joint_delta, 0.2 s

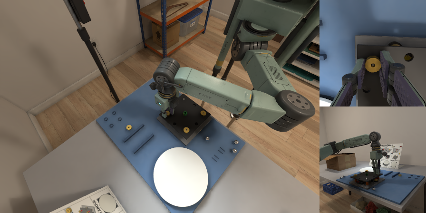R joints -46 98 78 113 78 97 20, 659 -88 86, 0 0 -100, -100 -2 0, 22. Torso joints 555. Base. Camera 894 138 666, -34 -40 -85, -71 70 -4

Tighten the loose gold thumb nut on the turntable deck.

R502489491503506511770487 B500500500
